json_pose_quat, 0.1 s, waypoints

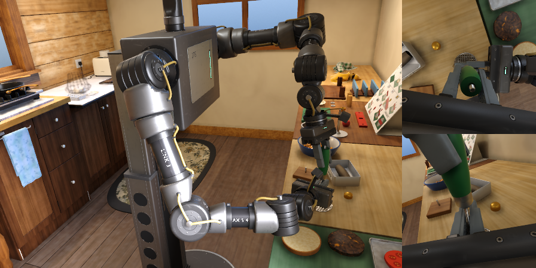R 529 -8 76, 34 93 -14, 94 -34 0, 5. L 524 -25 161, 25 -16 -95, -53 -85 0, 28. Base. Camera 493 -923 632, -35 85 -39, 93 35 -7
{"right": {"position": [0.529, -0.008, 0.076], "rotation": [0.374, -0.619, -0.433, -0.538], "gripper": 0.005}, "left": {"position": [0.524, -0.025, 0.161], "rotation": [0.043, 0.949, -0.274, 0.147], "gripper": 0.028}, "base": [0.000, 0.000, 0.000]}

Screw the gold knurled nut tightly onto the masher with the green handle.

{"right": {"position": [0.529, -0.009, 0.076], "rotation": [0.377, -0.617, -0.436, -0.536], "gripper": 0.000}, "left": {"position": [0.525, -0.025, 0.161], "rotation": [0.044, 0.950, -0.273, 0.146], "gripper": 0.049}, "base": [0.000, 0.000, 0.001]}
